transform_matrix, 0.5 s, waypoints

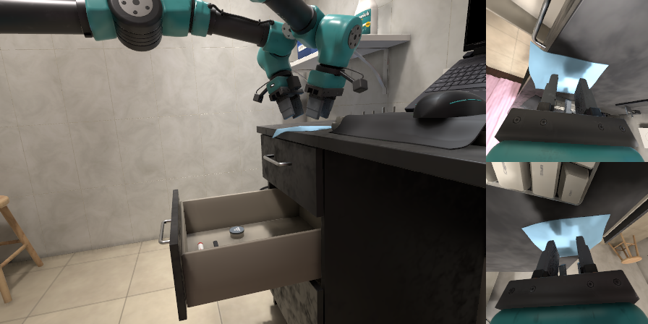R 851 -115 407, -2 33 -94, -100 -7 0, 32. L 849 -26 408, 3 -37 -93, 100 7 0, 31. Camera 273 -581 428, 56 80 -20, 81 -58 -6
right matrix: 0.070 -0.997 -0.022 0.851 -0.941 -0.074 0.329 -0.115 -0.330 -0.002 -0.944 0.407; gripper: 0.032
left matrix: -0.065 0.998 0.026 0.849 0.928 0.070 -0.365 -0.026 -0.366 0.000 -0.931 0.408; gripper: 0.031

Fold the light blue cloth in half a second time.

right matrix: 0.070 -0.997 -0.021 0.853 -0.941 -0.074 0.329 -0.117 -0.330 -0.003 -0.944 0.379
left matrix: -0.065 0.998 0.026 0.849 0.928 0.071 -0.366 -0.022 -0.366 0.001 -0.930 0.381
